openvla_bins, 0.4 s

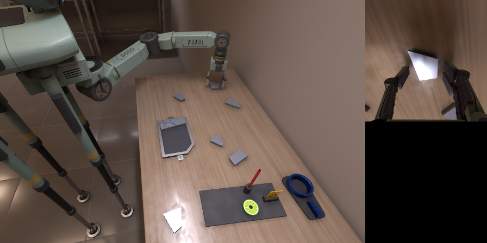R 185 -220 1067, -2 69 73, 100 6 -3, 70. Base. Camera 650, 2 -69 -72

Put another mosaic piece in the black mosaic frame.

128 132 132 127 127 128 148 128 128 128
